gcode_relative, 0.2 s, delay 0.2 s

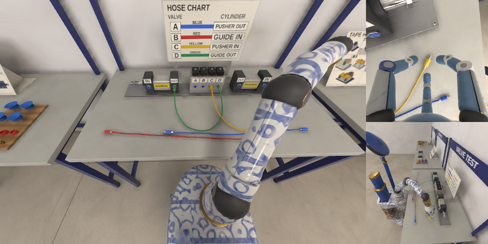R 530 -413 90, 27 -20 -94, -71 -70 -6, 44, tips 0 -30 146, 26 15 147, -26 15 147. Base. Head 0 53. Camera 15 151 505, 61 0 -79, 0 -100 0

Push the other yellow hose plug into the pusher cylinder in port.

G91 G1 X0.0 Y-0.7 Z-0.1 A0.0 B0.0 C0.0 S44.2
